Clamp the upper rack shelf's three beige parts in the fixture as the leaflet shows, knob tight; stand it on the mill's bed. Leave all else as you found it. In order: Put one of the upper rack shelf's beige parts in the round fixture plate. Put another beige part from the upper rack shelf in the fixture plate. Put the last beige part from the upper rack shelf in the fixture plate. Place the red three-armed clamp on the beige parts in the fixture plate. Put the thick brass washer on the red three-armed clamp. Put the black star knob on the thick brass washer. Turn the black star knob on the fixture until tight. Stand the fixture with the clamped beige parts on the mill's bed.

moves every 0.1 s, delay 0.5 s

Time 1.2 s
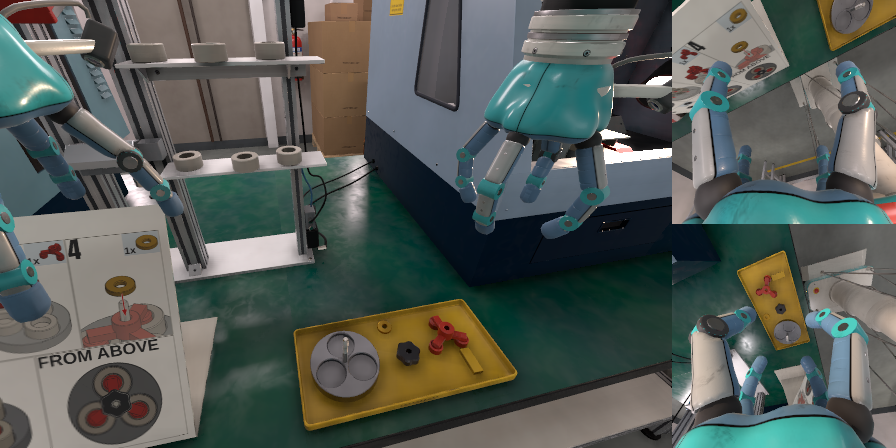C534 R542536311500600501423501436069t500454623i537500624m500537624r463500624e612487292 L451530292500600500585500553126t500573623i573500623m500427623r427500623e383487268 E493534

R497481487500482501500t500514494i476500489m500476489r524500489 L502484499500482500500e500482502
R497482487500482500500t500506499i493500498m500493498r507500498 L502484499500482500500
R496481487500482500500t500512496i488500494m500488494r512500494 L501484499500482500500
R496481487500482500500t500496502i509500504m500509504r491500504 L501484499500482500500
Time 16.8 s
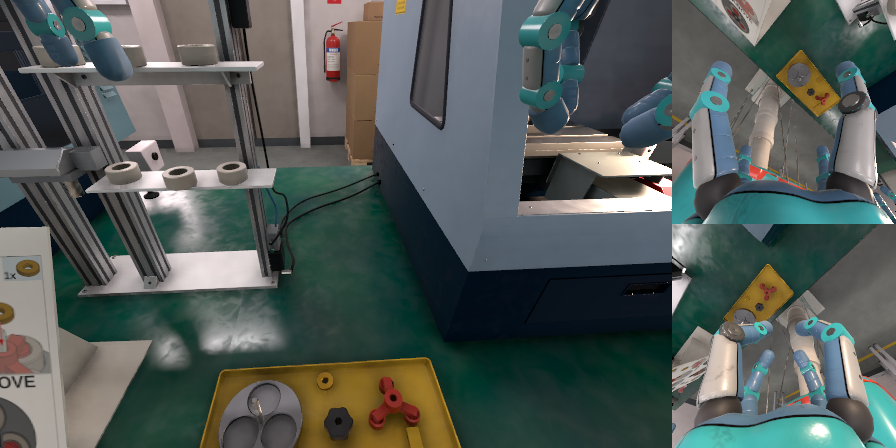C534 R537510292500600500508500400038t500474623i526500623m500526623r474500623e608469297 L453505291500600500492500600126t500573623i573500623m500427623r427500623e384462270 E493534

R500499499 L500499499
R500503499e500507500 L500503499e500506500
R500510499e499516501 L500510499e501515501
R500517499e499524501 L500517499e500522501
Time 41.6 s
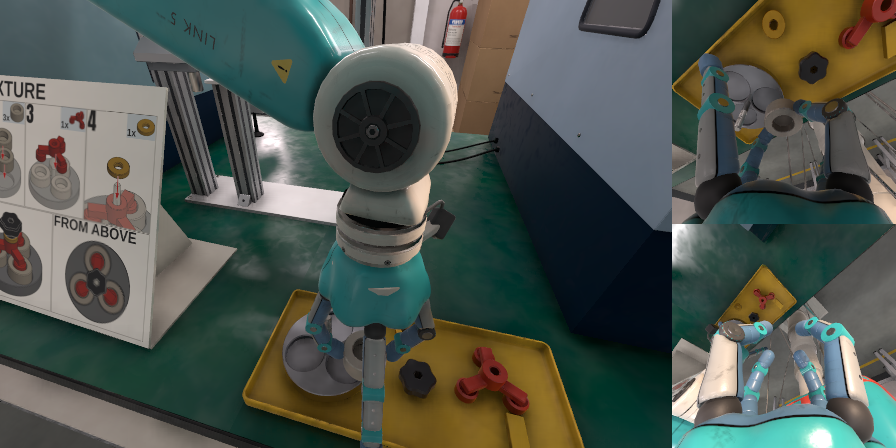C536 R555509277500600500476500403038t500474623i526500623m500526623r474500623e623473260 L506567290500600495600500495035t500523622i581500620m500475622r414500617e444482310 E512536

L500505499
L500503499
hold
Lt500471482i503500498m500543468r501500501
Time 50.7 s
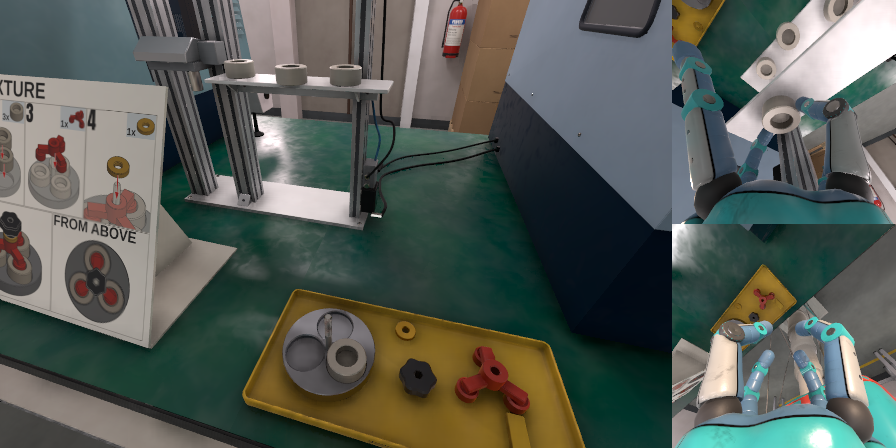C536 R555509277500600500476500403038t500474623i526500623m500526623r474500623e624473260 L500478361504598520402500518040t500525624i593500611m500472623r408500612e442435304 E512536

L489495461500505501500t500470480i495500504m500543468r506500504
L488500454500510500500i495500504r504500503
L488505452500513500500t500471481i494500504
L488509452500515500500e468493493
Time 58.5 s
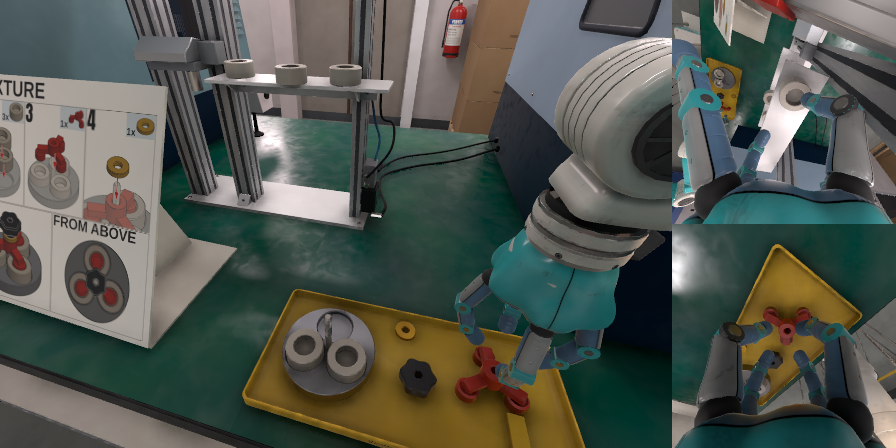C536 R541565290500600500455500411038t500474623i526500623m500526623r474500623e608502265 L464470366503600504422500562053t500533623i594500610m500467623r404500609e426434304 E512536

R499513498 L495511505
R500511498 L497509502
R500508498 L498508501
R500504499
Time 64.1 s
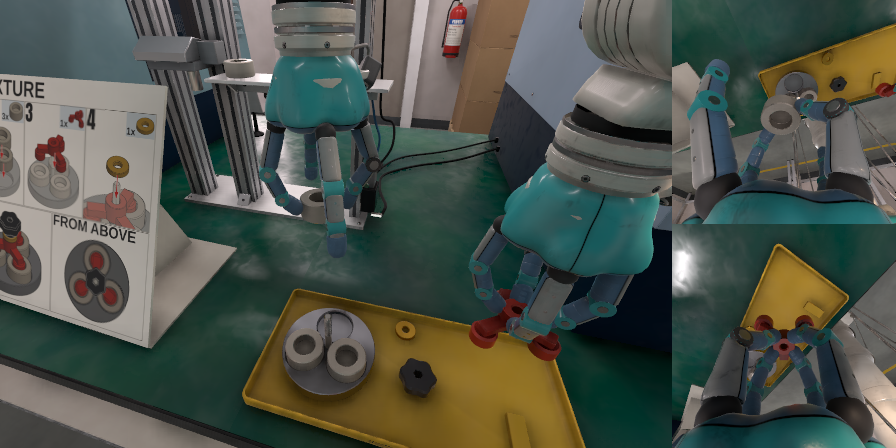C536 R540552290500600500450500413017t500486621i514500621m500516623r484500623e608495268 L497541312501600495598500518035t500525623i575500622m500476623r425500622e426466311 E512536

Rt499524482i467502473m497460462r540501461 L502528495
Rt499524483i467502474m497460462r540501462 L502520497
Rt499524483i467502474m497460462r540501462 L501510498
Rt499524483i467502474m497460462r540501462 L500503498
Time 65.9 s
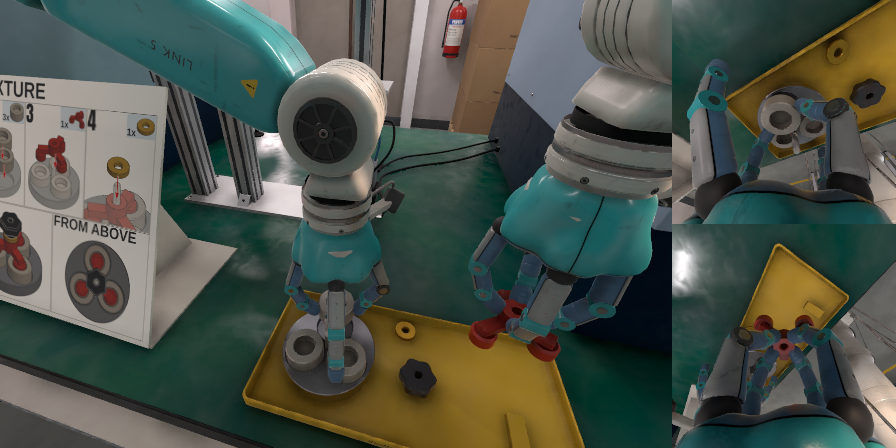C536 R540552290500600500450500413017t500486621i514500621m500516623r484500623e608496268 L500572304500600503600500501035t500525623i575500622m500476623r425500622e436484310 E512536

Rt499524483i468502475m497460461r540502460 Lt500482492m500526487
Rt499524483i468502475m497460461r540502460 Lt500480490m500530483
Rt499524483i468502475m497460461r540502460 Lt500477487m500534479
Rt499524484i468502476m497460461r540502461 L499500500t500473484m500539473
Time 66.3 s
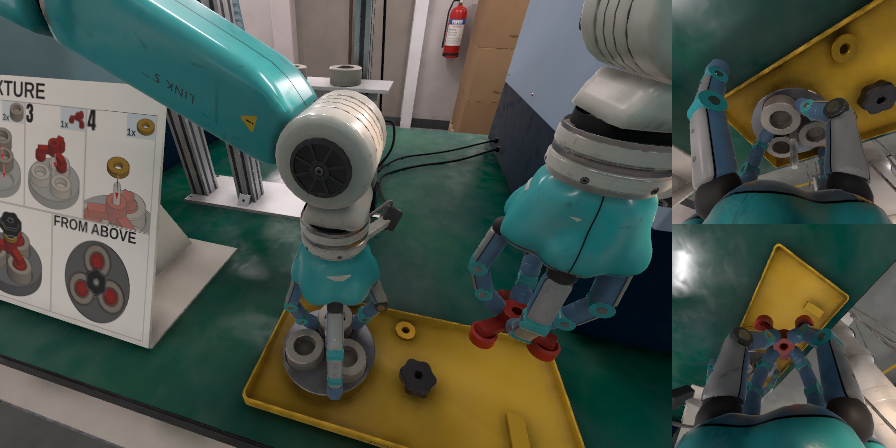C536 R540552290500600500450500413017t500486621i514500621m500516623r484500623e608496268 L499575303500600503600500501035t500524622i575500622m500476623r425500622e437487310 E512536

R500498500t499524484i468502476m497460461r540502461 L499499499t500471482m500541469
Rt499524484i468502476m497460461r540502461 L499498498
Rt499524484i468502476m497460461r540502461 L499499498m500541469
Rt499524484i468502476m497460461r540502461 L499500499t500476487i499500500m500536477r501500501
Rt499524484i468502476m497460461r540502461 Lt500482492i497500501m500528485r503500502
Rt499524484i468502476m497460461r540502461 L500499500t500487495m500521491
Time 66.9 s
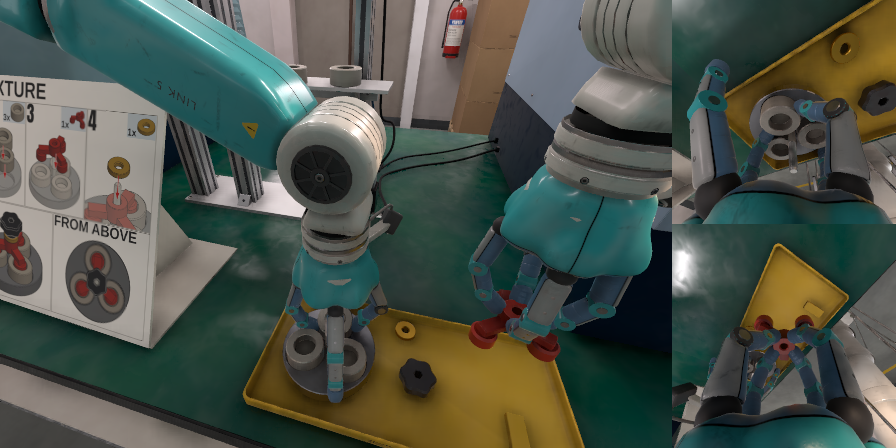C536 R540552290500600500450500413017t500486621i514500622m500516623r484500623e608496268 L500576303500600504600500500034t500523622i575500622m500476622r425500622e437487310 E512536

Rt499524484i468502476m497460461r540502461 Lt500484492i500500501m500526487r501500500
Rt499524484i468502476m497460461r540502461 L500499500t500480490i502500500m500530484
Rt499524484i468502476m497460461r540502461 Lt500476487i502500499m500533480r499500499
Rt499524484i468502476m497460461r540502461 Lt500474485m500536476
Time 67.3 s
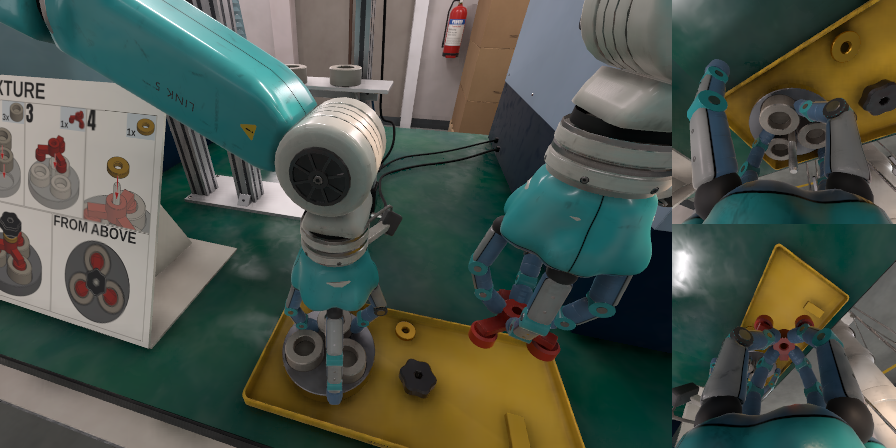C536 R540552290500600500450500413017t500486622i514500622m500516623r484500623e608496268 L499576302500600504600500500033t500523622i575500622m500476622r425500622e437487309 E512536

Rt499524484i468502476m497460461r540502461 Lt500478489m500531482
Rt499524483i468502476m497460460r540502460 Lt500493497m500512496
Rt499524483i468502476m496460460r540502460 L500496500t500501500i500500501m500499500r501500500
Rt499524483i468502476m496460460r540502460 L499487500t500502500m500498500
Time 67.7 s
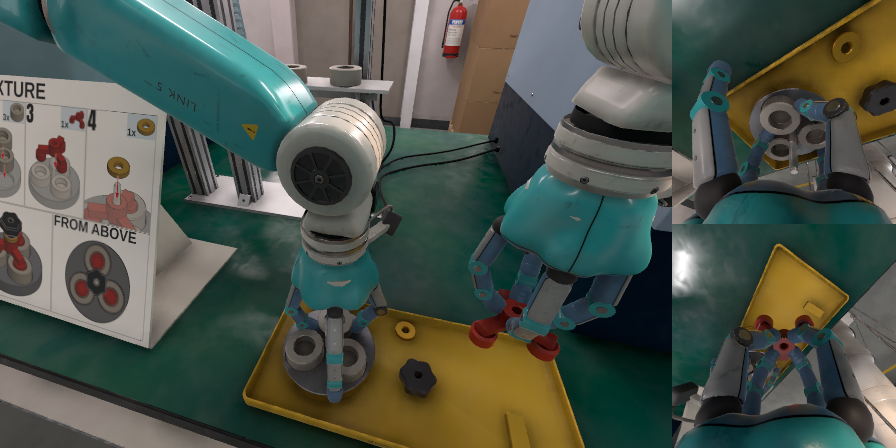C536 R540552290500600500450500413017t500486622i514500622m500516623r484500623e608496268 L499576303500600503600500501034t500524622i574500623m500476622r426500622e437487309 E512536

Rt499524484i468502477m496460461r540502461 L499477499t500503500m500497500
Rt499524484i468502477m496460461r540502461 L496471498500501499500t500504500m500497500
R498498499t499524484i468502476m496460461r540502460 L490470497500502500500t500507500i508500495m500493500r491500496
R487498501t499524484i468502476m496460461r540502460 L477475494500506500500t500505500i512500493m500494500r485500492
R475498504t499524484i468502476m496460461r540502460 L465480490499509500500i517500489
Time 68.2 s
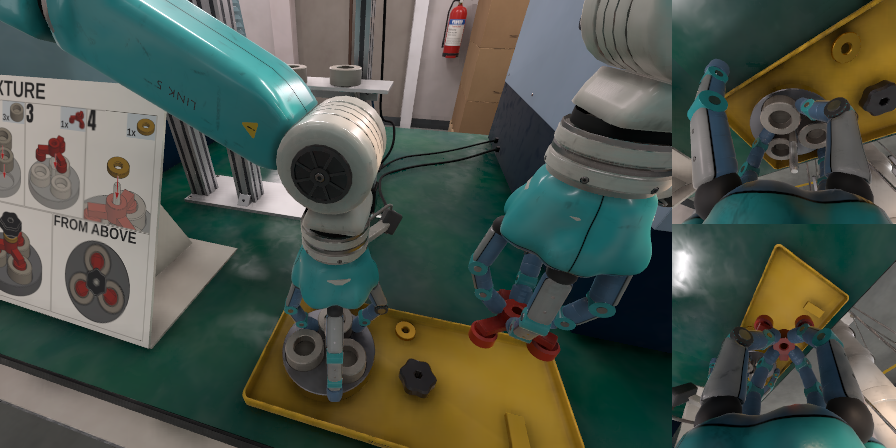C536 R540552290500600500450500413017t500486622i514500622m500516623r484500623e608496268 L499576303500600503600500501038t500526622i575500622m500475623r426500622e437487309 E512536

R462497506t499524483i468502476m496460460r540502460 L457484488499511500500i514500491r486500491e463480499
R453497507t499524483i468502476m496460460r540502460 L455485487499511501500i509500493
R449498507t499524483i468502476m496460460r540502460 L454485487499511501500i505500495r493500495
R449499507t499524484i468502477m496460461r540502461 L454485488499511501500i503500497r496500497
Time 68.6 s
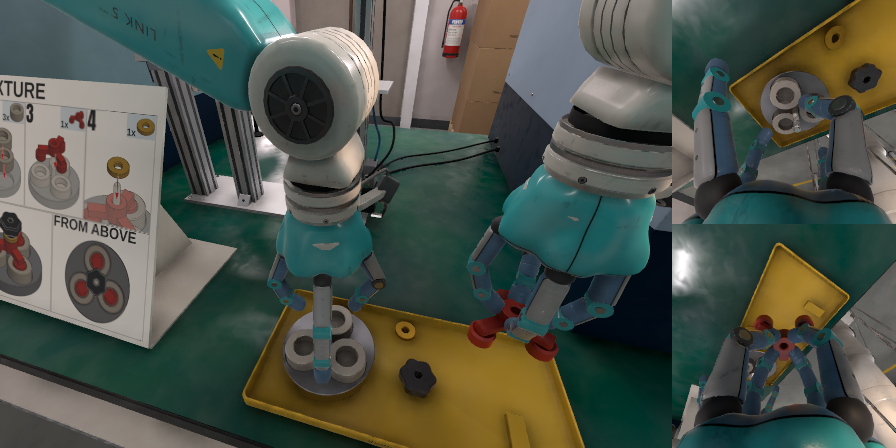C536 R537552290500600500451500413017t500486622i515500622m500516623r484500623e606496269 L494563301501600503600500496050t500532623i580500620m500469623r419500619e429478311 E512536

R454501506t499524484i468502476m496460460r540502460 L459486489499511500500i502500498
R460503505t499524484i468502476m496460460r540502460 L465488489499509501500
R469504504t499524484i469502476m496460460r540502460 L474491492499506501500
R478503503t499524484i469502476m496460460r540502460 L482493495499505500500i502500498
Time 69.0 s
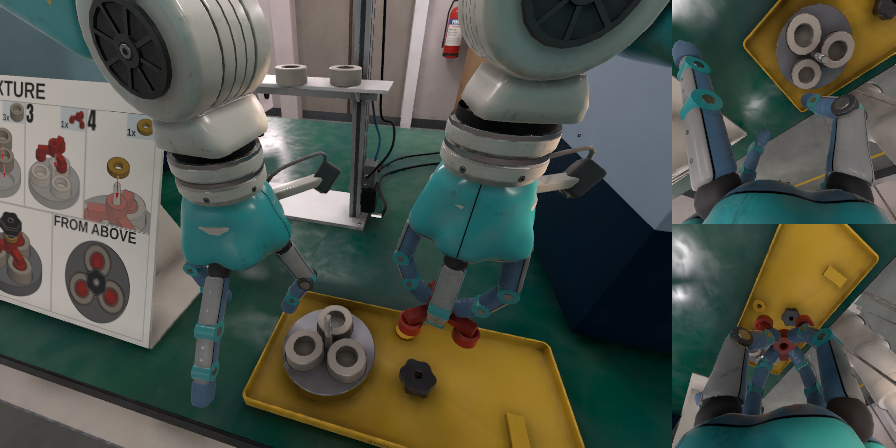C536 R521552293500600499450500413017t500486622i515500622m500516623r484500623e594497274 L477558297501600502598500482052t500533622i593500612m500467623r407500611e417471310 E512536

R488500502501500500500t499524484i469502477m496460461r540502461 L491496497
R495499501t499524484i469502477m496460461r540502461
Rt499524484i469502477m496460461r540502461 L500498499
Rt499524484i469502477m496460460r540502460 Li504500497
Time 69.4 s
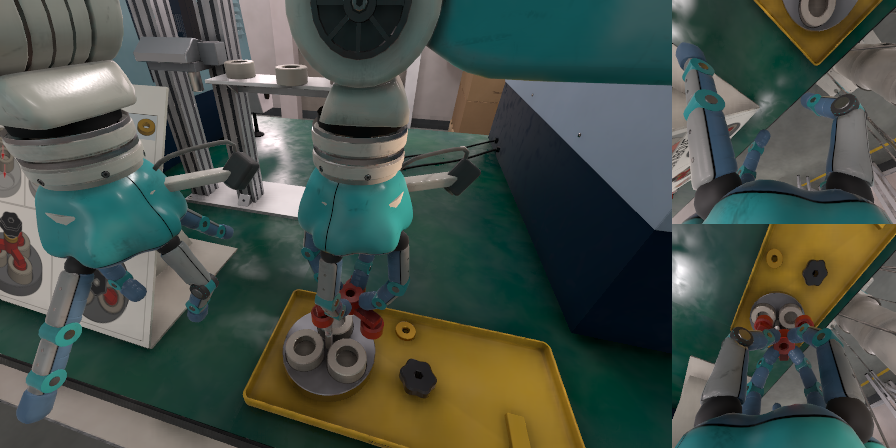C536 R502553296500600499450499413017t500485622i515500622m500516623r484500623e574498279 L461553292500600501595500468052t500533622i591500613m500467623r404500608e400465305 E512536

Rt499524484i469503477m496460460r540502460
Rt499524484i469503477m496460460r540502460
Rt499524484i469503477m496460460r540502460 Li503500497
Rt499524484i469503477m496460460r540502460 Li503500497
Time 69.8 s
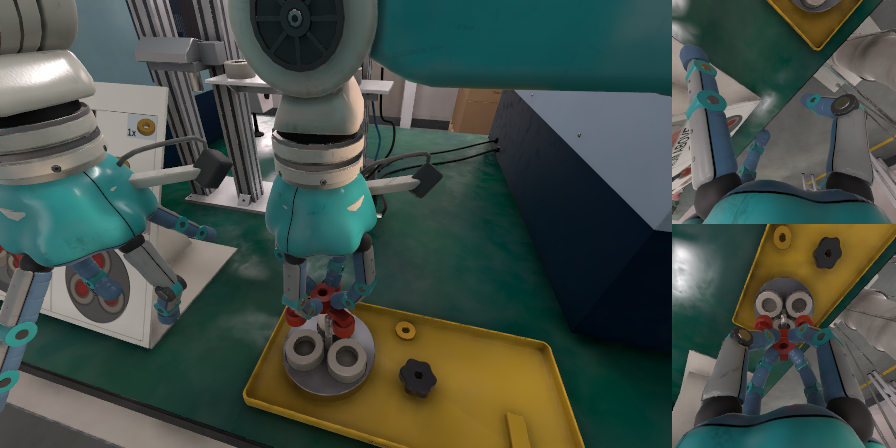C536 R497555297500600500451500413017t500485622i515500622m500516623r484500623e567498279 L457552291500600500593500464052t500533622i590500614m500467623r404500608e395463303 E512536

Rt499524484i469503477m496460460r540502460 L500499500i503500497
Rt499524484i469503477m496460460r540502460
Rt499524484i469503477m496460460r540502460
Rt499524484i469503477m496460460r540502460
Rt499524484i469503477m496460460r540502460
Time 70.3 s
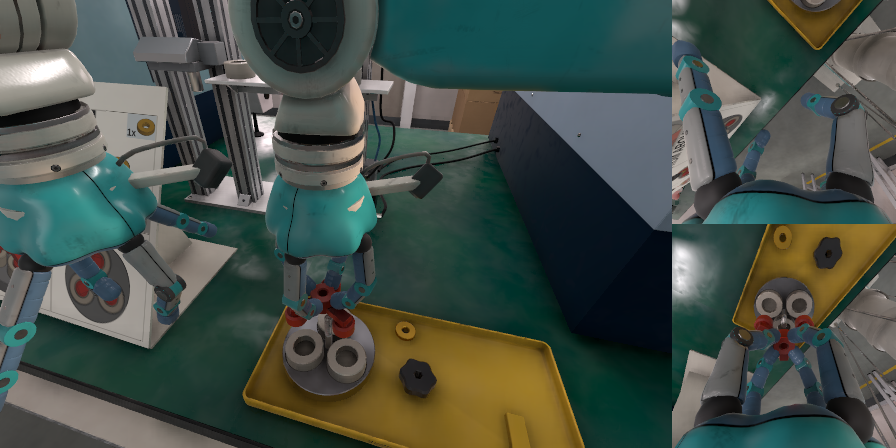C536 R497555297500600500451500413017t500485622i515500622m500516622r484500623e567498279 L457552291500600500594500465052t500533622i593500611m500467623r404500608e395463303 E512536

Rt499524484i469503477m496460460r540502460
R501501499t499524484i469503477m496460460r540502460
R503507500499499500500t499523484i469503477m496460460r540502460
R504510500t499523484i469503477m496460460r540502460
R503509500t499523484i469503477m496460460r540502460
R501507499t499523484i469503477m496460460r540502460
R500507499t499523484i469503477m496460460r540502460
R499508499t498523484i469503477m496460460r540502460
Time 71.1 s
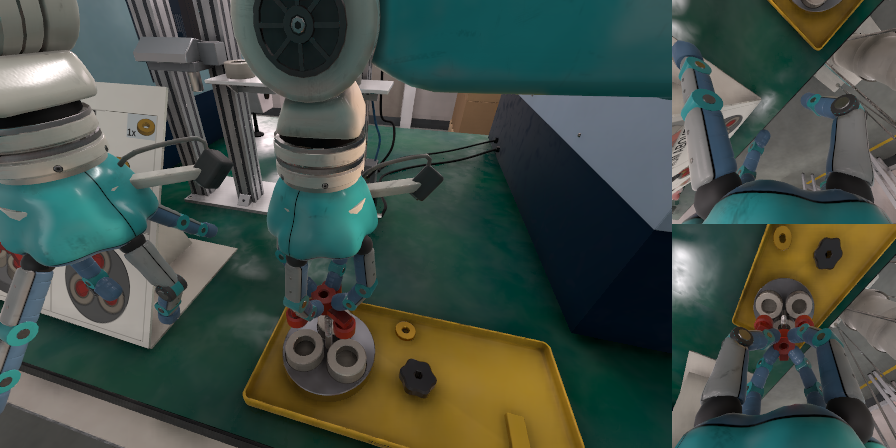C536 R498556297500600500451500413017t500485622i515500622m500516622r484500623e567499279 L457552291500600500594500465052t500533622i593500611m500467623r404500608e395463303 E512536

R500512499t498523484i469503477m496460460r540502460
R500512499t498523484i469503477m496460460r540502460
R500510499t498523484i469503477m496460460r540502460
R500508499t498523484i469503477m496460460r540502460
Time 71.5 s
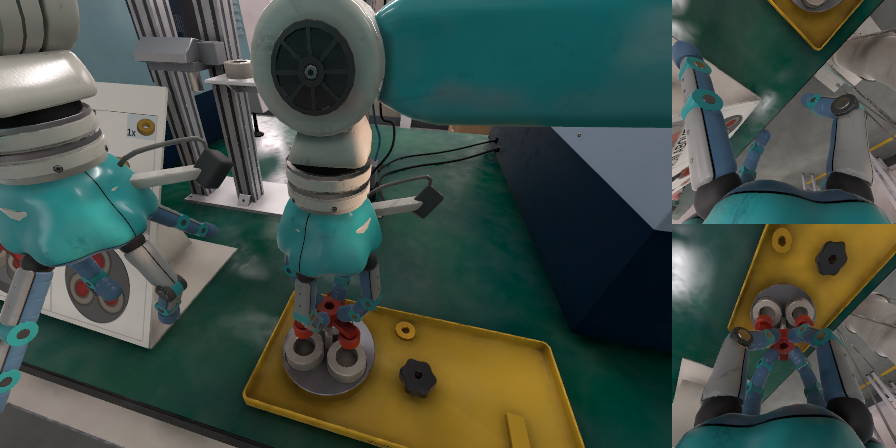C536 R499560297500600499451499413017t500485622i515500622m500516622r484500622e568501278 L457552291500600500594500465052t500533622i593500611m500467623r404500608e395463303 E512536

R500507499t498523484i469503477m496460460r540502460
R500504499t498523484i469503477m496460460r540502460
Rt498523484i469503477m496460460r540502460
Rt498523484i469503477m496460460r540502460
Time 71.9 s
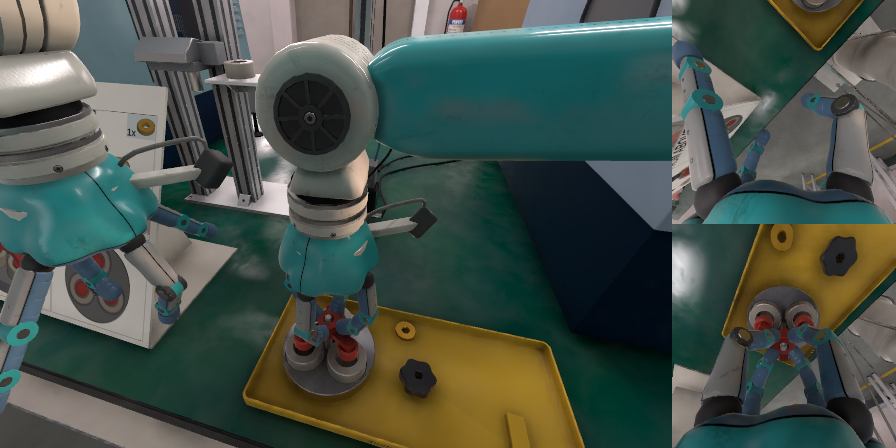C536 R499566297500600499451499413017t500485622i515500622m500516622r484500622e567503277 L457552291500600500594500465052t500533622i593500611m500467623r404500608e395463303 E512536

Rt498523484i469503477m496460460r540502460
Rt498523484i469503478m496460460r540502460
Rt498523484i469503478m496460460r540502460 Lt500502501m500498501
Rt498523484i469503478m496460460r540502460 Lt500512504m500488503
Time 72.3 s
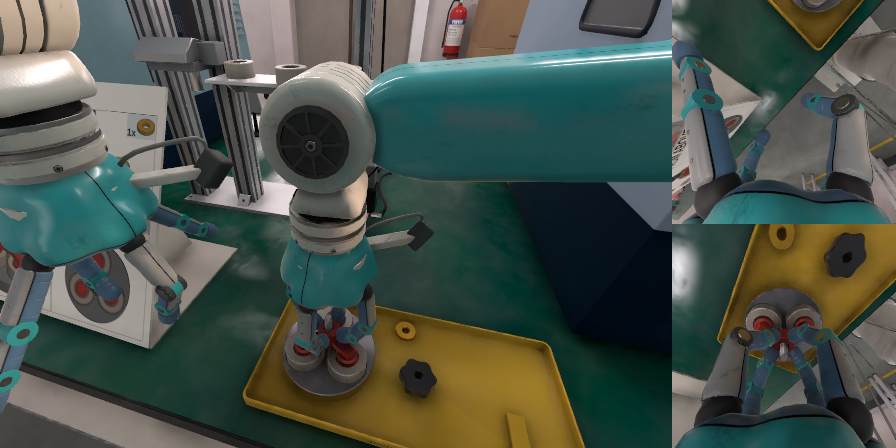C536 R499569297500600499451499413017t500485622i515500622m500516622r484500622e567505276 L457552291500600500594500465052t500533622i593500611m500467623r404500608e395463303 E512536

Rt498523484i469503477m496460460r540502460 Lt500524504m500474503
Rt498523484i469503477m496460460r540502460 Lt500533500m500466500
Rt498523484i469503477m496460460r540502460 Lm500471497
Rt498523485i469503478m496460460r540502460 Lt500517496
Rt498523485i470503478m496460460r540502460
Rt498523485i470503478m496460460r540502460 Lt500504499
Rt498523484i470503478m496460460r540502460
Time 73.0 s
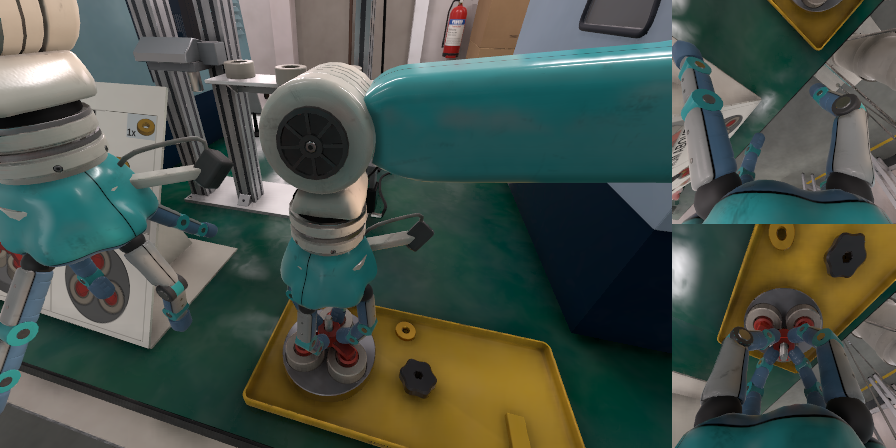C536 R499569297500600499451499413017t500485622i515500622m500516622r484500622e567505276 L457552291500600500594500465098t500556627i593500611m500444627r404500608e395463303 E512536

Rt498523484i470503478m496460460r540502460
Rt499513494i483502491m498475484r525501484 Lt500489500m500508500
Rt500500501i499500500m500499500r501500500 Lt500488500m500512500
R500491499t500498500i501500500m500501500r499500500 Lt500489500m500511500
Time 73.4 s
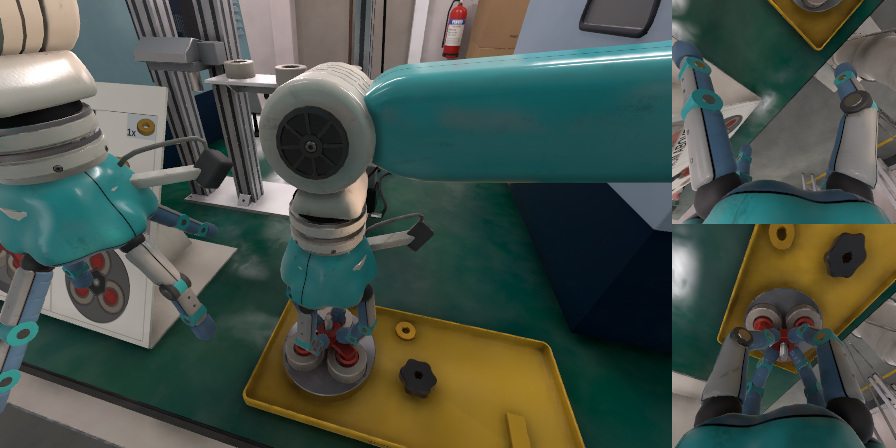C536 R499569297500600499451499413017t500485622i515500622m500516622r484500622e567505276 L457552291500600500594500465126t500572623i593500611m500428623r404500608e395463303 E512536

R501480499t500498499i502500500m500502500r498500500 Lt500492499m500510499
R503475499500498501500t500497499i503500499m500502499r498500499 Lt500493500m500511500
R507477497500496501500t500492500i509500500m500508499r493500499 Lt500495500m500511500
R513482494500492500500t500486500i515500500m500515499r485500499 Lt500495500m500512500
R517487493500486500500t500488501i513500501m500513500r487500500 Lt500494500m500511498
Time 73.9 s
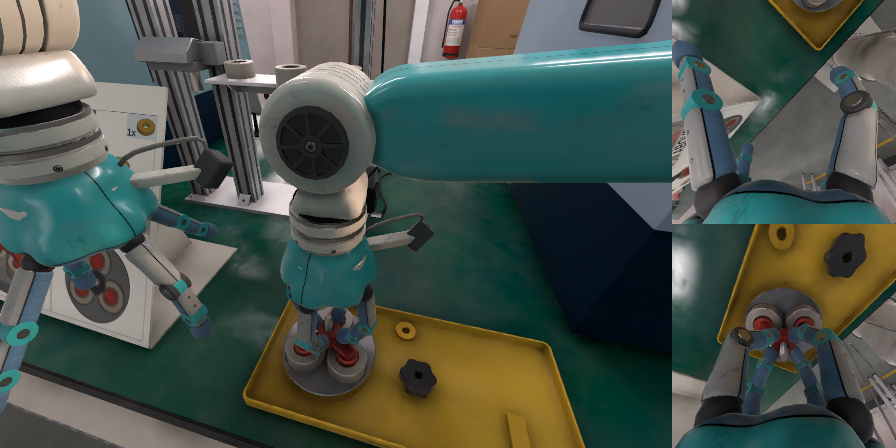C536 R499569297500600499451499413020t500484623i516500623m500517623r482500623e567505277 L457552291500600500594500465112t500563624i593500611m500437624r404500608e395463303 E512536

R520492491500483500500m500508501 Lt500493500m500512495
R521494490500482500500r497500501 Lt500492500m500512491
R522495490500482500500 Lt500492499m500513490
R523495490500483499500t500499500i501500500 Lt500492497m500511493
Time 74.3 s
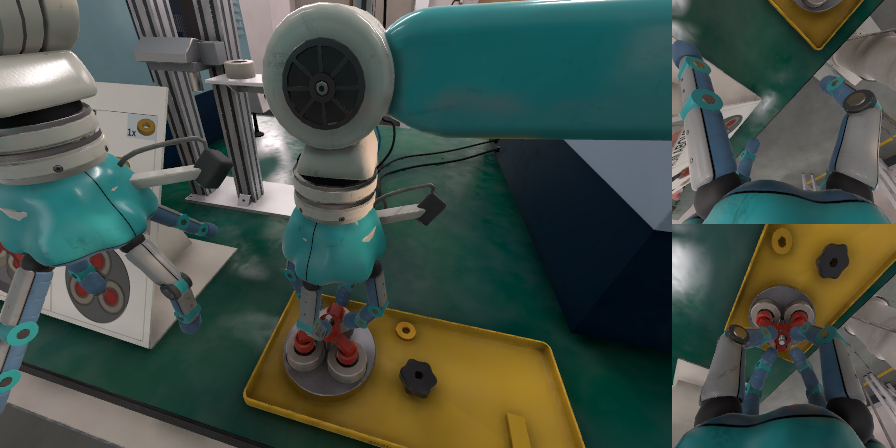C536 R501560296499600499455499411031t500478622i521500622m500522622r478500623e572500278 L457552291500600500594500465092t500555623i594500611m500449623r404500608e395463303 E512536

R523495490500483499500 L505498501t500491494m500509496e508498503
R522495490500482500500 L515498503t500489491m500503499e517498508
R523495490500482500500 L527498505t500489491m500503499
R523495490500482500500 L537498507t500490494
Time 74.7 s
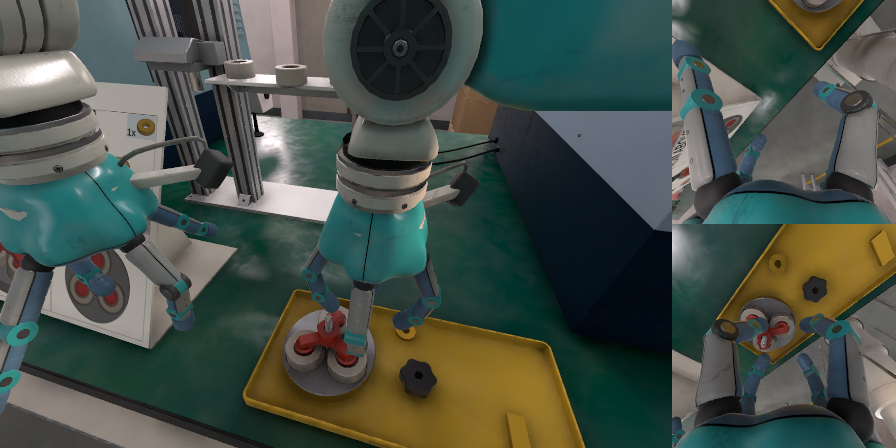C536 R509557293499600499476499403051t500468623i532500623m500532623r467500623e579498278 L457552291500600500594500465071t500547623i594500611m500462619r404500608e395463303 E512536

R523496490500483500500 L543499508t500494498
R523496490500483500500 L547498509t500500502i501500499m500510496r501500501
R523496490500482500500 L549498509500500500500t500507503i502500498m500501500r500500499
R523495490500482500500 L549498509t500501499
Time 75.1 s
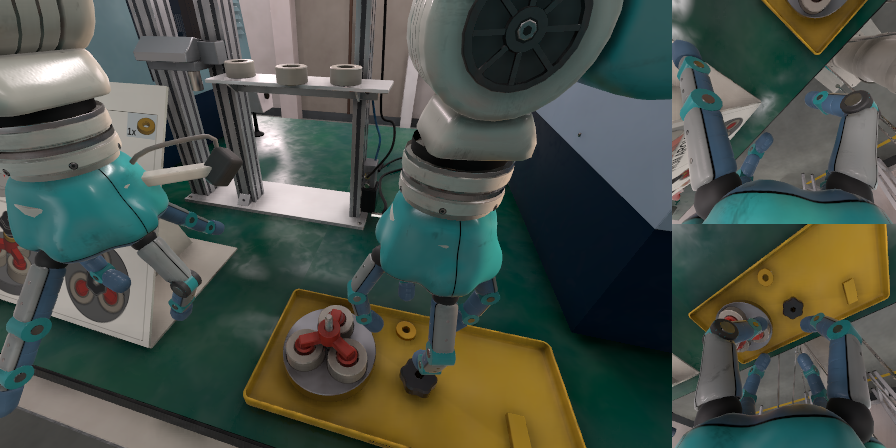C536 R519555289500600500503500400052t500467623i532500623m500533623r467500624e589496277 L460552292500600500594500465048t500535617i594500611m500474612r404500608e398462304 E512536

R523495490500483500500 L549498510t500496497i502500498r499500499e544503503
R523496490500483500500 L549498510r497500497
R521496490500483500500 L547501509r497500497
R518496492500485500500 L544507508i502500498m500499500
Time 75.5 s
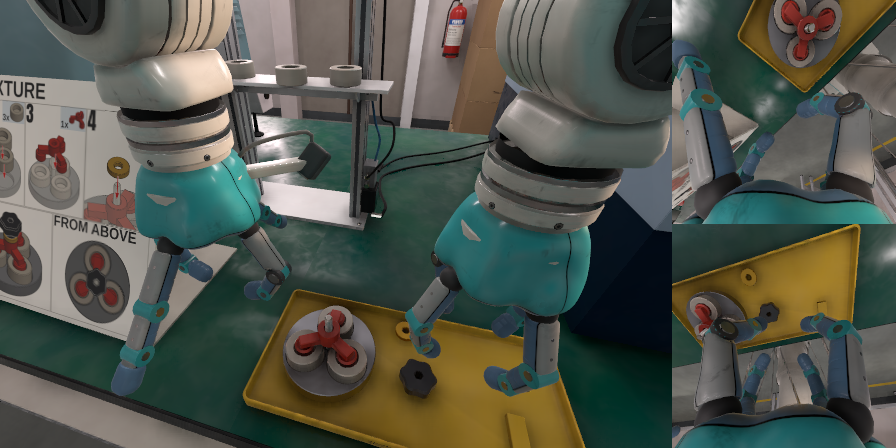C536 R529554285500600500529500404052t500467623i532500623m500533623r467500624e600492274 L478552296500600500594500465037t500527613i594500611m500477610r404500609e415466310 E512536

R515496493500488500500 L537515507r498500498
R511497495500492500500 L528523505i502500498
R506498497500496500500 L520528503i502500498r498500498
R502498498500498500500 L514531502i502500498
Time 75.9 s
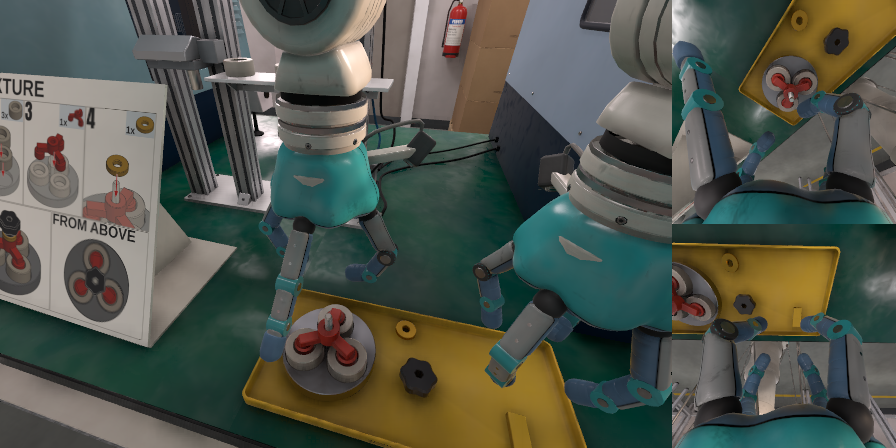C536 R539552281500600500554500416052t500467623i532500623m500533623r467500624e609488269 L500551301500600500594500465036t500526611i593500612m500476611r406500610e435468312 E512536

L511528502
L508521501r498500498
L505512500i504500497
L502505500
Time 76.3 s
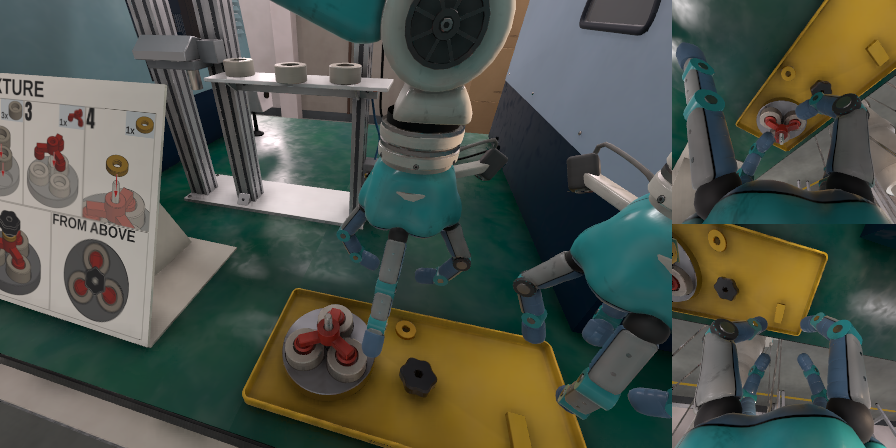C536 R546551278500600500569500428052t500467623i532500623m500533623r467500624e616485265 L517560305500600500594500465036t500525611i591500613m500475611r406500611e453478308 E512536

Lr498500498
Li503500497
Li503500497r498500498
Li503500497r498500498
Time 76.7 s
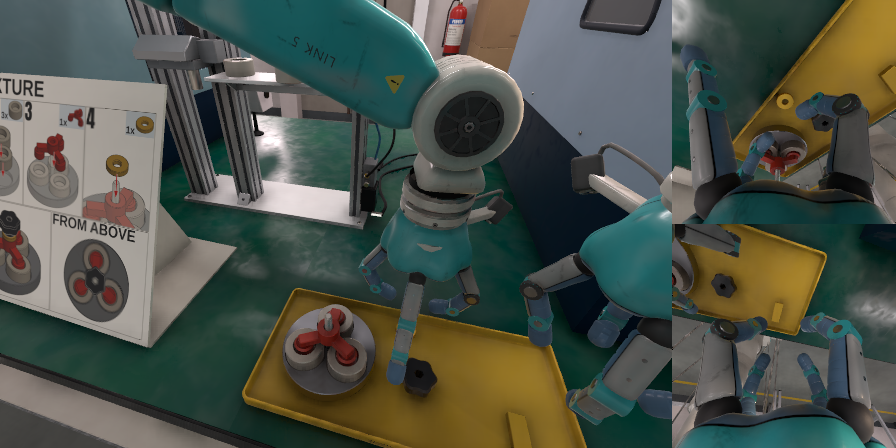C536 R547551278500600500570500429052t500467623i532500623m500533623r467500624e616484265 L522571306500600500593500464036t500525611i590500614m500475611r407500611e457485305 E512536

Lr496500496
L500503499
L498512498
L498518498499500500500
L498518498
L499515498
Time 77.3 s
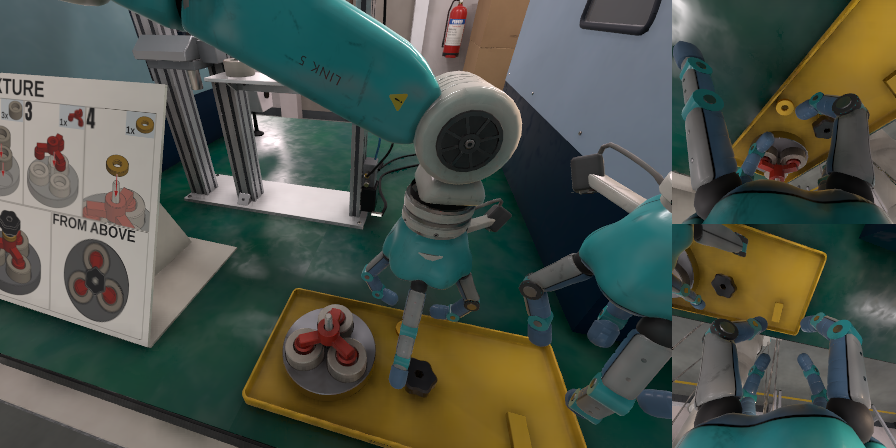C536 R547551278500600500570500429052t500467623i532500623m500533623r467500624e616484265 L522572306500600501593500464036t500525611i593500612m500475611r408500613e458486305 E512536

L500510499
L500505499
L500501499
hold
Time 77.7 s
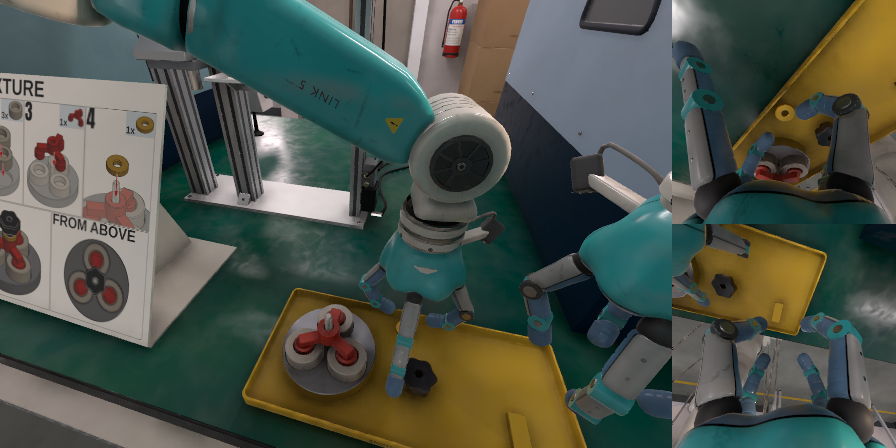C536 R547551278500600500570500429052t500467623i532500623m500533623r467500624e616484265 L522577306500600500593500464036t500525611i593500611m500475611r408500612e458489304 E512536

hold
Lt500495501m500504501
hold
Lt500496500m500504500
